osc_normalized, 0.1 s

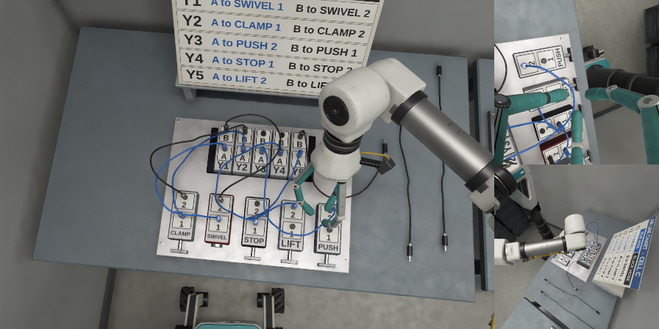R 430 -207 230, -45 2 -89, -64 69 33, 26, tips 0 -19 200, 17 9 200, -16 10 200. Base. Camera 310 -67 1083, 24 1 -97, 2 -100 -1

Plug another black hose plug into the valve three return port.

[-0.012, -0.113, -0.056, -0.018, 0.039, -0.040, 0.71, 0.000, 0.000, 0.000, 0.000, 0.000, 0.000, 0.000, 0.000, 0.000, 0.000, 0.000, 0.000]
